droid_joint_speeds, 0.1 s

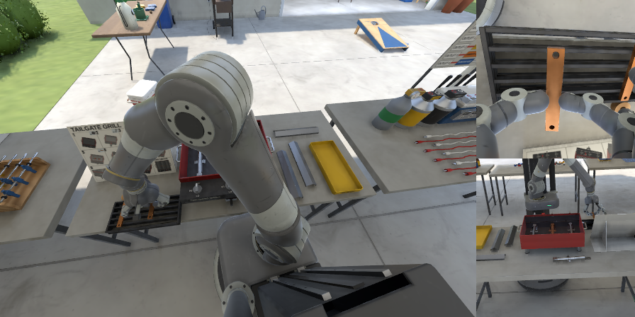R joints -40 23 19 117 -15 38 -31, 324 437 104, 2 16 -99, 13 98 16, 10, tips 0 -20 159, 30 95 176, 0 14 161, -30 97 176. Torso joints 656. Base. Head -15 55. Camera 10 138 774, 55 -15 -82, -26 -97 0

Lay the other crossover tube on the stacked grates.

[-0.07, 0.27, -0.08, 0.04, -0.04, -0.36, 0.19, 1.00, 0.000, 0.000, 0.000, 0.000, 0.000, 0.000, 0.000, 0.000, 0.000, 0.000, 0.000, 0.000, 0.000, 0.000, 0.000, 0.00, 0.00, 0.00]
